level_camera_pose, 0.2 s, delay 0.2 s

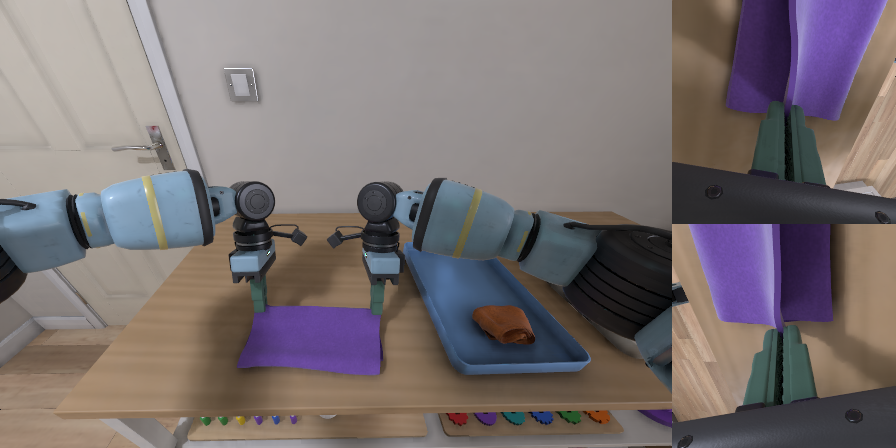R 80 373 289, -1 94 -34, -2 34 94, 3. L -151 374 296, 2 94 -34, 2 -34 -94, 3. Base. Head 0 32. Camera 1197, 0 53 85, 100 0 0
R520593322499594466498534594003 L462594324502594466502466406003 B500500500 E500500

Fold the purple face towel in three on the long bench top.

R520590321499595470498530595000 L462591322502595470502470405000
